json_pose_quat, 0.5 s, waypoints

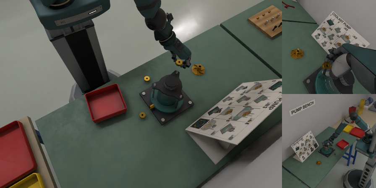R 497 350 190, -6 14 -99, 90 43 0, 22, tips 14 27 124, 24 63 126, 6 65 125. Base. Camera 841 -34 837, -39 22 -89, 48 88 0
{"arm": {"position": [0.497, 0.350, 0.190], "rotation": [0.061, -0.534, -0.842, -0.041], "gripper": 0.022, "thumb": [0.014, 0.027, 0.124], "index": [0.024, 0.063, 0.126], "middle": [0.006, 0.065, 0.125]}, "base": [0.000, 0.000, 0.000]}

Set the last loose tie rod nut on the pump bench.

{"arm": {"position": [0.484, 0.406, 0.087], "rotation": [0.088, -0.529, -0.842, -0.056], "gripper": 0.008, "thumb": [0.015, 0.042, 0.120], "index": [0.023, 0.056, 0.123], "middle": [0.006, 0.058, 0.123]}}
